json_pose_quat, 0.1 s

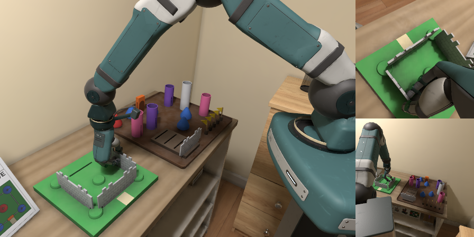R 553 -127 57, -23 -56 -80, 31 74 -60, 7, tips 17 31 125, 21 54 125, 4 53 126. Base. Camera 402 454 557, -4 -86 -51, -100 -1 9
{"arm": {"position": [0.553, -0.127, 0.057], "rotation": [0.061, -0.187, -0.930, 0.311], "gripper": 0.007, "thumb": [0.017, 0.031, 0.125], "index": [0.021, 0.054, 0.125], "middle": [0.004, 0.053, 0.126]}, "base": [0.000, 0.000, 0.000]}

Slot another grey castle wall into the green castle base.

{"arm": {"position": [0.552, -0.128, 0.055], "rotation": [0.061, -0.191, -0.929, 0.311], "gripper": 0.013, "thumb": [0.016, 0.030, 0.125], "index": [0.021, 0.058, 0.125], "middle": [0.004, 0.057, 0.126]}, "base": [0.000, 0.000, -0.001]}
